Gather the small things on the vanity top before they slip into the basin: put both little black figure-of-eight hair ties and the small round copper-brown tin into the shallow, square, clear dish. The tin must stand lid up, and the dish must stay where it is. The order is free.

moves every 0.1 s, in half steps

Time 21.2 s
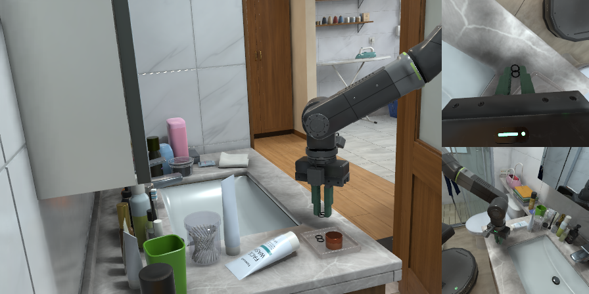C515 R554602471500600500581500442015e619489434

R501492498
hold
hold
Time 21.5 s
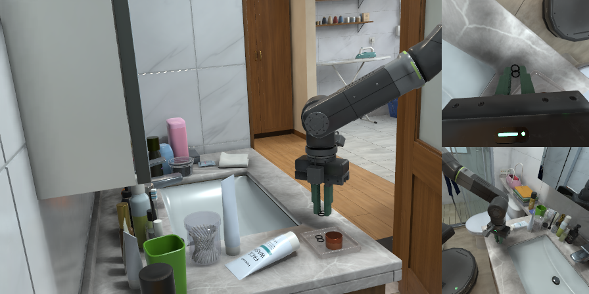C515 R554602471500600500581500442015e619489433

R502496486500502500500
R505494468502506501500
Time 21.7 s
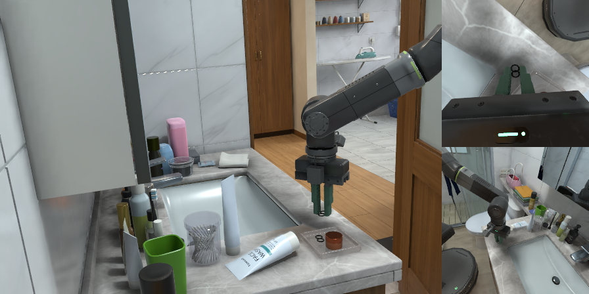C515 R554601470500600500581499441015e620488433

R507494446502512501500
R508498434500516500500
